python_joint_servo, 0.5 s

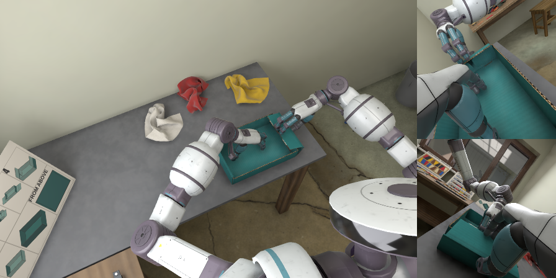R joints 65 38 -33 84 115 -81 -78, 695 -141 814, -7 53 -85, -12 84 53, 55, tips 21 23 153, 30 96 154, 6 100 155. L joints 74 37 -55 101 77 -67 -35, 673 37 760, 1 -2 -100, -13 99 -2, 111, tips 21 9 153, 30 -123 155, 6 -123 153. Torso joints 403. Base. Camera 47 354 2007, 51 -12 -85, -29 -96 -4
right.servo_j([1.132, 0.656, -0.574, 1.462, 2.004, -1.406, -1.355])
right.gripper.move(0.055)
right.move_thumb(0.021, 0.023, 0.153)
right.move_index(0.030, 0.096, 0.154)
right.move_middle(0.006, 0.100, 0.155)
left.servo_j([1.286, 0.639, -0.952, 1.756, 1.336, -1.173, -0.618])
left.gripper.move(0.111)
left.move_thumb(0.021, 0.009, 0.153)
left.move_index(0.030, -0.123, 0.155)
left.move_middle(0.006, -0.123, 0.153)
torso.move(0.403)
base.move(0.000, 0.000, 0.000)

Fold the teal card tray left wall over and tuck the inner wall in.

right.servo_j([1.149, 0.650, -0.604, 1.485, 1.952, -1.391, -1.320])
right.gripper.move(0.040)
right.move_thumb(0.023, 0.042, 0.149)
right.move_index(0.030, 0.082, 0.152)
right.move_middle(0.006, 0.090, 0.153)
left.servo_j([1.286, 0.631, -0.964, 1.736, 1.330, -1.182, -0.622])
left.gripper.move(0.109)
left.move_thumb(0.022, 0.007, 0.154)
left.move_middle(0.006, -0.123, 0.155)
